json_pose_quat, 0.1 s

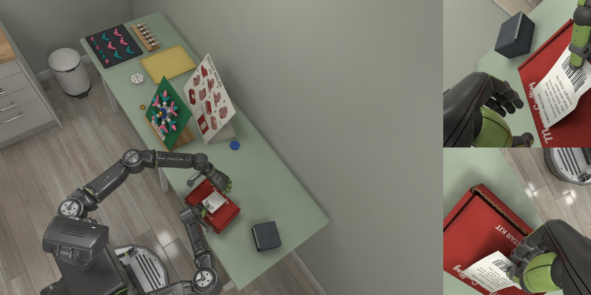R 545 -12 962, 83 29 -47, -45 -13 -88, 0, tips 15 42 124, 21 52 125, 3 52 125, -12 48 122, -28 49 110. L 652 36 970, 21 3 -98, -30 95 -4, 36, tips 15 -21 124, 21 -72 125, 4 -72 125, -13 -74 122, -27 -75 109. Base. Camera 224 -346 2444, 34 34 -88, 82 -57 10
{"right": {"position": [0.545, -0.012, 0.962], "rotation": [0.422, -0.692, 0.506, -0.294], "gripper": 0.000, "thumb": [0.015, 0.042, 0.124], "index": [0.021, 0.052, 0.125], "middle": [0.003, 0.052, 0.125], "ring": [-0.012, 0.048, 0.122], "little": [-0.028, 0.049, 0.110]}, "left": {"position": [0.652, 0.036, 0.970], "rotation": [0.105, -0.155, 0.982, -0.003], "gripper": 0.036, "thumb": [0.015, -0.021, 0.124], "index": [0.021, -0.072, 0.125], "middle": [0.004, -0.072, 0.125], "ring": [-0.013, -0.074, 0.122], "little": [-0.027, -0.075, 0.109]}, "base": [0.000, 0.000, 0.000]}

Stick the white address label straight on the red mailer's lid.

{"right": {"thumb": [0.016, 0.054, 0.119], "index": [0.021, 0.045, 0.122], "middle": [0.004, 0.047, 0.123], "ring": [-0.012, 0.047, 0.122]}, "left": {"position": [0.646, 0.021, 0.963], "rotation": [0.106, -0.164, 0.981, -0.005], "gripper": 0.031, "thumb": [0.015, -0.024, 0.124], "index": [0.021, -0.071, 0.125], "middle": [0.004, -0.071, 0.125], "ring": [-0.013, -0.073, 0.122], "little": [-0.027, -0.074, 0.109]}}
